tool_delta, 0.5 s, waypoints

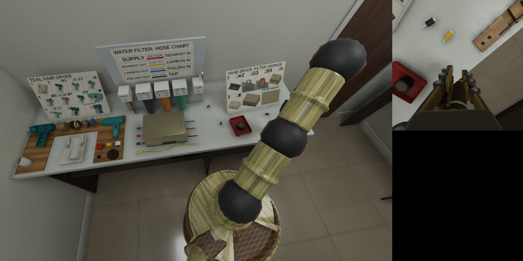R 511 876 572, -1 100 0, 85 1 -52, 21. Head -32 59. Camera 994, 0 86 51, 100 0 0

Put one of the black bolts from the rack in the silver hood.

R564578546499501541500
